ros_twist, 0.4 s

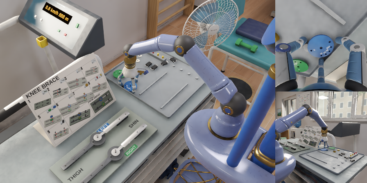R 631 48 23, 0 0 -100, 0 100 0, 88, tips 0 -52 147, 45 26 147, -45 26 147. Base. Camera -123 888 1138, 44 -53 -72, -76 -65 1

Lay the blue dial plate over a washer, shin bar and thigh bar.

twist: {linear: {x: 0.000, y: -0.002, z: -0.009}, angular: {x: 0.00, y: 0.00, z: 0.00}}
gripper: {position: 0.088}
thumb: {thumb_x: 0.000, thumb_y: 0.000, thumb_z: 0.000}
index: {index_x: 0.000, index_y: 0.000, index_z: 0.000}
middle: {middle_x: 0.000, middle_y: 0.000, middle_z: 0.000}
cmd_vel: {linear: {x: 0.000, y: 0.000}, angular: {z: 0.000}}
